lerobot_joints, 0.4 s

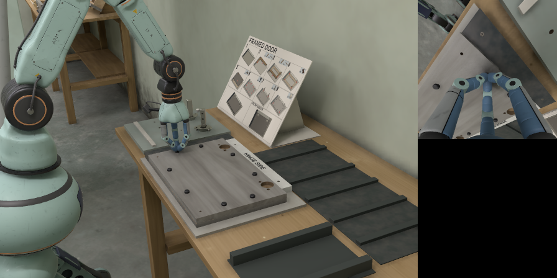R joints -2 18 125 -2 28 -11, 369 12 40, 1 -1 -100, 97 25 0, 0, tips 0 -6 147, 6 4 148, -7 4 147. Torso joints 255. Base. Camera -71 -1340 699, 34 84 -41, 92 -40 -5
{"j1.pos": -2.1, "j2.pos": 18.1, "j3.pos": 125.1, "j4.pos": -1.7, "j5.pos": 27.6, "j6.pos": -11.1, "grip.pos": 0, "thumb_x.pos": 0.0, "thumb_y.pos": -6.0, "thumb_z.pos": 147.3, "index_x.pos": 6.0, "index_y.pos": 4.3, "index_z.pos": 147.7, "middle_x.pos": -6.7, "middle_y.pos": 4.2, "middle_z.pos": 147.4, "t1.pos": 255.0, "forward.pos": 0.0, "left.pos": 0.0, "turn_left.pos": 0.0}

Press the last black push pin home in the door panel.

{"j1.pos": -2.1, "j2.pos": 19.6, "j3.pos": 125.1, "j4.pos": -1.7, "j5.pos": 26.3, "j6.pos": -11.1, "grip.pos": 0, "thumb_x.pos": 0.0, "thumb_y.pos": 1.6, "thumb_z.pos": 143.6, "index_x.pos": -4.0, "index_y.pos": -2.5, "index_z.pos": 141.8, "middle_x.pos": 2.9, "middle_y.pos": -1.7, "middle_z.pos": 142.2, "t1.pos": 254.6, "forward.pos": 0.0, "left.pos": 0.0, "turn_left.pos": 0.0}
